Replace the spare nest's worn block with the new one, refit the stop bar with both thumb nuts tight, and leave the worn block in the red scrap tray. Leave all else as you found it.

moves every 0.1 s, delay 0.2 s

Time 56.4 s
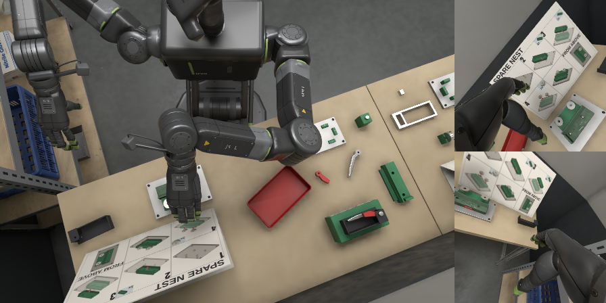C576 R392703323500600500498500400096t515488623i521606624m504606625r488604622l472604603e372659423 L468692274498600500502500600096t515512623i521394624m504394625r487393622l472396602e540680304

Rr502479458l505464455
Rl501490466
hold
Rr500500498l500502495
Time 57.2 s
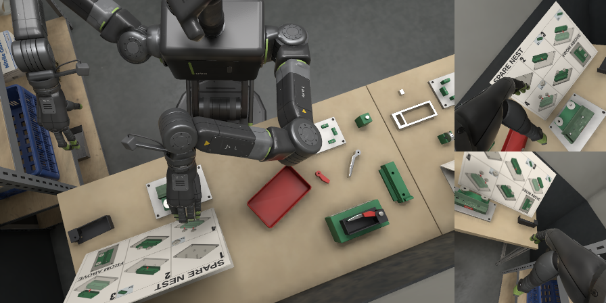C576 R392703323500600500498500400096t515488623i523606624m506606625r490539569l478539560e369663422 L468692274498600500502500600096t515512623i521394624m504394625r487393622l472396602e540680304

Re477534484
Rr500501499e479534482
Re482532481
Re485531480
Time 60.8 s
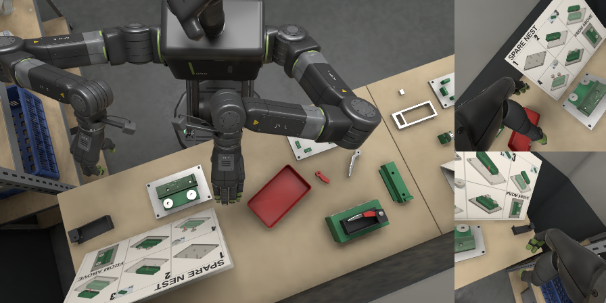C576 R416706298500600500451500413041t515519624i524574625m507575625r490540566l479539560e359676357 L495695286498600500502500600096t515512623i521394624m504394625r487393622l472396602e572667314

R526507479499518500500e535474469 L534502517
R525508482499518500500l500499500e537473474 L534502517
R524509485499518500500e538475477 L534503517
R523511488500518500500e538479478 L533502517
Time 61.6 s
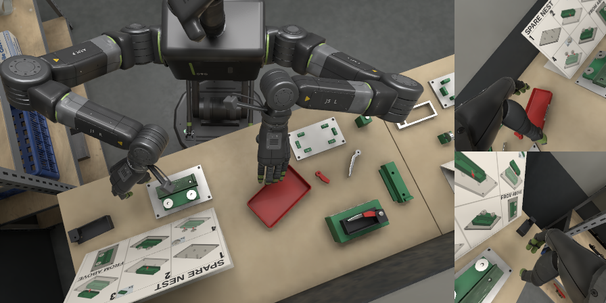C576 R436714281500600501414501449042t515518624i524575625m507575625r490540566l479539560e388656332 L522697299498600500501500600096t515512623i521394624m504394625r487393622l472396602e598670330

R519513489500518500500e537496484 L533503515
R519512489499518500500 L533502516500499500500
R518513490499518500500 L531502517
R516511491500516500500 L527502516
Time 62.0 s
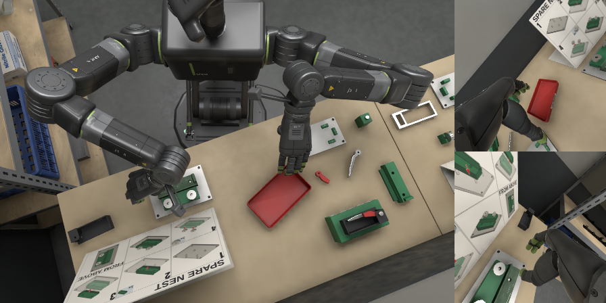C576 R444720276500600501404500472042t515518624i524575625m507575625r490540566l479539560e403655324 L535699305498600500501500600096t515512623i521394624m504394625r487393622l472396602e610676341

R514509493500513500500 L521501513
R510507496500509499500 L516500510
R507504497500506499500 L511499507
R503501499500503500500 L505499504
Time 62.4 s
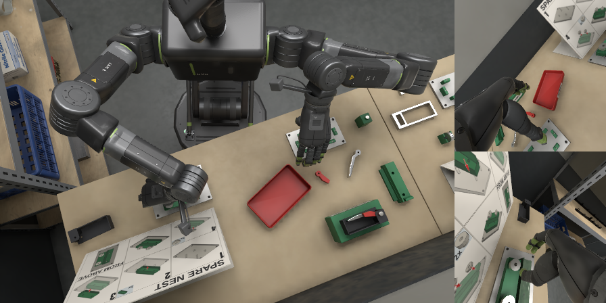C576 R451725272500600500400500495042t515518624i524575625m507575625r490540566l479539560e414658317 L547700311498600500500500600096t515512623i521394624m504394625r487393622l472396602e618683353

L501499502
hold
hold
hold
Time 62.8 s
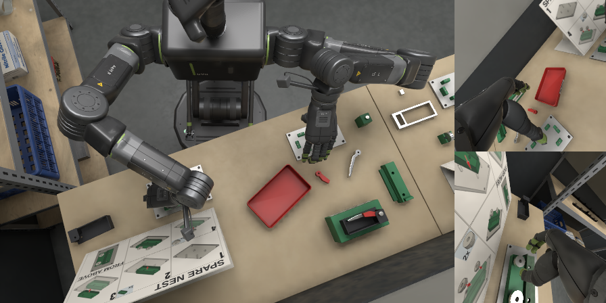C576 R453726271500600500400500500042t515518624i524575625m507575625r490540566l479539560e417660316 L550700312498600500501500600096t515512623i521394624m504394625r487393622l472396602e620685356

hold
L498498501
R498498501 L498498502
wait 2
L499498501
hold
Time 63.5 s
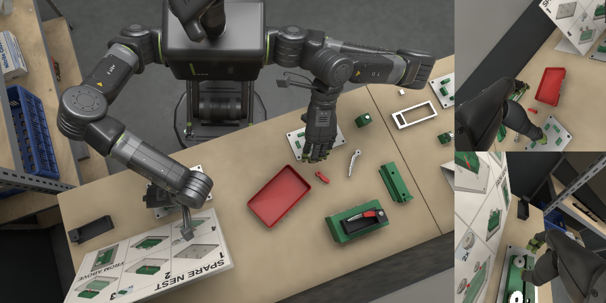C576 R453726271500600500400500500042t515518624i524575625m507575625r490540566l479539560e416660316 L550700312498600500500500600096t515512623i521394624m504394625r487393622l472396602e619685356

R499501501
R499509501e502501498
R499518501
R499522502
R499522502500501500500
R499513501
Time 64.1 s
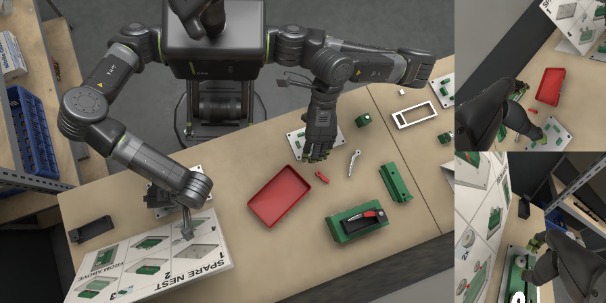C576 R453729271500600500400500500042t515518624i524575625m507575625r490540566l479539560e417660315 L550699312498600500500500600096t515512623i521394624m504394625r487393622l472396602e620684357

hold
hold
Ri500499500m500499500
Rt500505500i500495500m500495500
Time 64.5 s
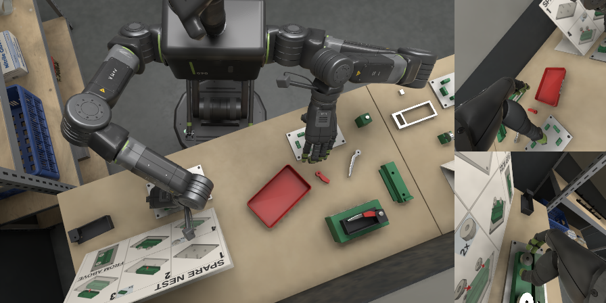C576 R453736271500600500400500501042t515518624i524575625m507575625r490540566l479539560e417663313 L550700312498600500500500600096t515512623i521394624m504394625r487393622l472396602e620684357

hold
Ri500495500m500495500
Rt500504500i500495500m500495500
Rt500504500i500495500m500495500
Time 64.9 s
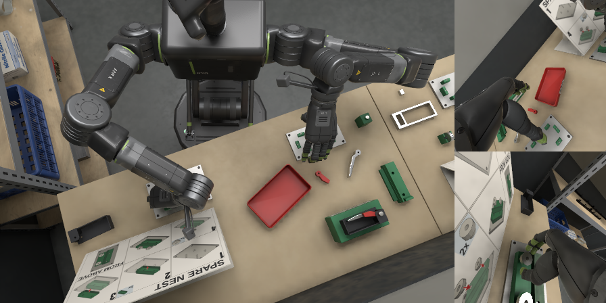C576 R453736271500600500400500501035t515521624i524571625m507572625r490540566l479539560e417663313 L550700312498600500500500600096t515512623i521394624m504394625r487393622l472396602e620684357

Rt500504500i500495500m500495500
Rt500504500i500500499m500495500
Rt500504500i500501500m500500499
Rt501510498i499493499m500494498
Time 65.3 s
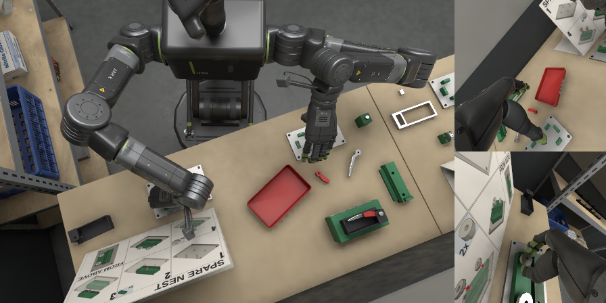C576 R453736271500600500400500501026t515526624i524567626m507566626r490540566l479539560e417663313 L550700312498600500500500600096t515512623i521394624m504394625r487393622l472396602e620684357

Rt502525491i498484496m499486494r500501498l501501498
Rt503531487i498480494m499482493r500500497
Rt504535484i497479492m499481491r500500497l501500497
Rt504536483r500500497l501500497
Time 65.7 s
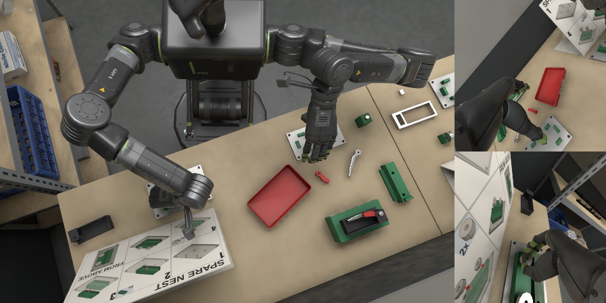C576 R453736271500600500400500501020t515529624i524565626m506564625r490540564l479540558e417663313 L550700312498600500500500600096t515512623i521394624m504394625r487393622l472396602e620684357

Rt504538482i496478492m499479490r500500497
Rr500500497l500500498
Rr500500497l500500498
hold
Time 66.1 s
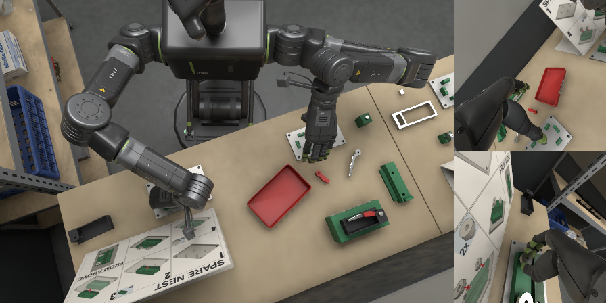C576 R453736271500600500400500501020t515530624i525564626m507564625r490540561l479540555e417663313 L550700312498600500500500600096t515512623i521394624m504394625r487393622l472396602e620684357

R499499501500499499500t505539480i495478491m498478489r500501498l500501498
R499499501500496499500t506540480l500501498
R499499502500492500500t507542477i494477490m500476488r500501498
R499499501499487500500t507544475i493474488r499501499l500501499
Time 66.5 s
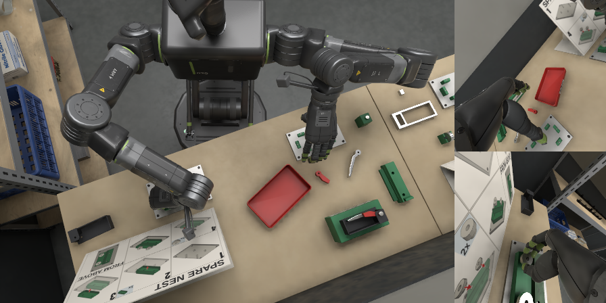C576 R453736271500600501400500500017t515531624i527563625m502561625r490540558l479540553e417663313 L550700312498600500500500600096t515512623i521394624m504394625r487393622l472396602e620684357

R499499501499483500500t506544474l500501499
R498500499499482499500t505546472i493469485m501477487r500502499
R497500498500481500500t503545473i495466485
R498502498500481500500t503539475i495469487e490495506
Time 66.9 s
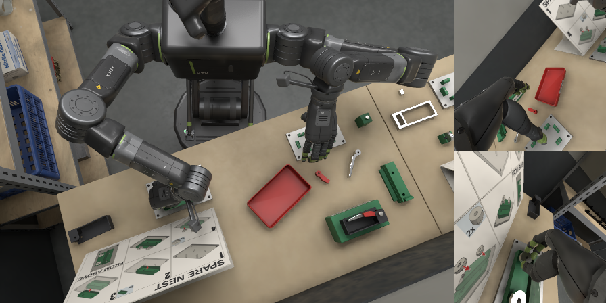C576 R453735272500600500402500478011t519538621i524567626m504560625r490542556l478541551e413662315 L550699313498600500500500600096t515512623i521394624m504394625r487393622l472396602e620684357

R499502499500481500500i493472487
R500502500500481500500
R500502500500481500500
R500502500500481500500
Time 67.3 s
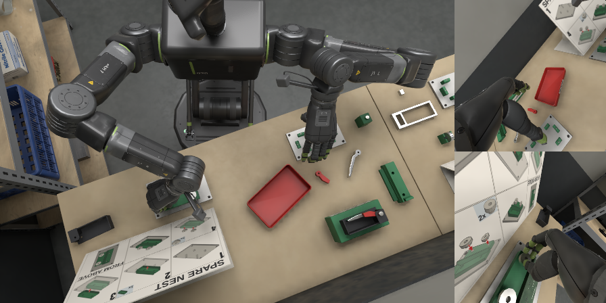C576 R452735272500600501410500456010t515537622i527563625m506561625r490543556l478541551e410660317 L550700313498600500501500600096t515512623i521394624m504394625r487393622l472396602e619684357

R501503500500481499500i494479490m499477485
R500503500500481499500
R500503501501481500500e486500507
R499503502501481500500
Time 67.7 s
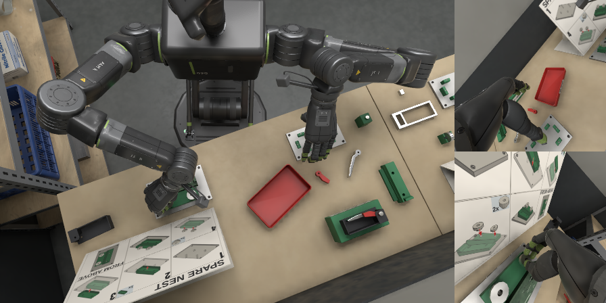C576 R453735271500600499427499432009t513536622i523560624m504560625r490543556l478541551e403660320 L550700313498600500500500600096t515512623i521394624m504394625r487393622l472396602e620684357

R499503502502482500500
R499503502502485499500
R499503502502489499500
hold
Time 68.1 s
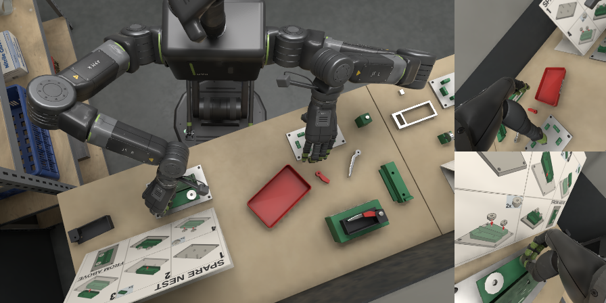C576 R453735272500600499443499418009t513536622i521560624m503560625r490543556l478541551e398660322 L550700312498600500500500600096t515512623i521394624m504394625r487393622l472396602e619685356

hold
Ri498477490m502478486
R499502502t508537479i499480492m502481488r499500501l500500501
Rt505517493i499496498m502494495r499500503l501499503
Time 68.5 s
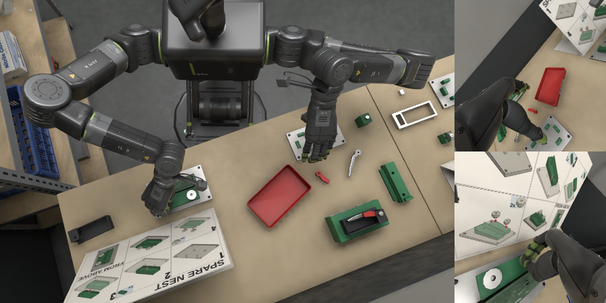C576 R453735272500600499449499414009t513536622i521560624m503560625r490543556l478541551e396661323 L550700312498600500500500600096t515512623i521394624m504394625r487393622l472396602e619685356

R501501501t502490502i498511501m502511501r500498507l501498507
Rt502483502i500516502m503516502r500498508l500499504
R500500500501500500500t502479502i500517502m502516502
Rt502479502i500509501m501508501r500499503l500500502
